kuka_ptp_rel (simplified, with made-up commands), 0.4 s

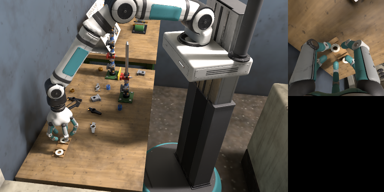R joints -7 72 71 0 37 -61, 678 82 60, 0 0 -100, 36 93 0, 56, tips 0 -36 146, 34 -11 147, 21 29 146, -21 29 147, -35 -11 147. Torso joints 852. Base. Camera 618 1004 937, -26 -76 -60, -96 28 6

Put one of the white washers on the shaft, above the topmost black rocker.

PTP_REL {A1 0.01, A2 4.82, A3 -4.04, A4 0.00, A5 -0.80, A6 -0.01}
GRIP(56.0)
